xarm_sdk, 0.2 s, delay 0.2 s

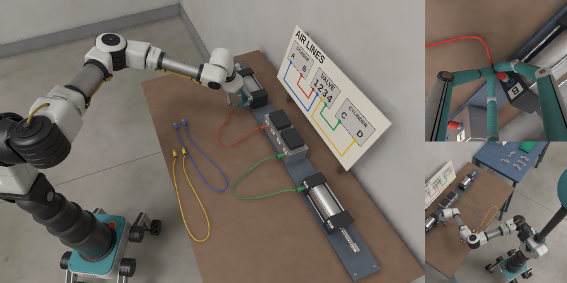R 531 -697 52, 18 -33 -93, 61 -70 37, 8, tips 0 -11 202, 13 -5 198, -4 -7 196. Base. Camera -313 -689 968, 56 10 -82, 11 -99 -4
arm.set_servo_cartesian([531.2, -697.2, 52.0, 158.4, 4.0, 39.7])
arm.set_gripper_position(41)
arm.move_thumb(0.0, -10.6, 201.9)
arm.move_index(12.6, -4.8, 198.4)
arm.move_middle(-3.7, -6.7, 195.6)
base.move(0.0, 0.0, 0.0)

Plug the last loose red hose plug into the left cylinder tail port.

arm.set_servo_cartesian([529.8, -690.5, 51.7, 157.6, 4.2, 39.4])
arm.set_gripper_position(8)
arm.move_thumb(0.0, 8.8, 195.2)
arm.move_index(-5.7, -3.4, 193.7)
arm.move_middle(4.7, -3.3, 194.1)
base.move(0.1, -0.6, 0.0)
